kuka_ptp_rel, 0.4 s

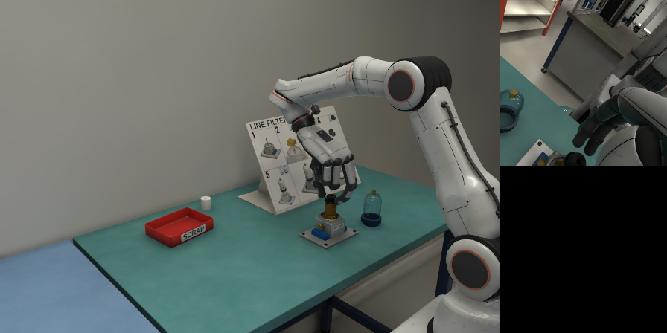R joints 7 27 80 -64 141 112, 523 -116 127, -2 -2 -100, -99 -12 2, 38, tips 22 37 176, 34 96 178, 9 96 178, -14 58 93, -31 55 84. Torso joints 437. Base. Camera -217 821 614, 71 -62 -33, -66 -76 0

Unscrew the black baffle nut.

PTP_REL {A1 9.71, A2 1.51, A3 -2.25, A4 22.44, A5 -1.37, A6 33.81}
GRIP(38.7)
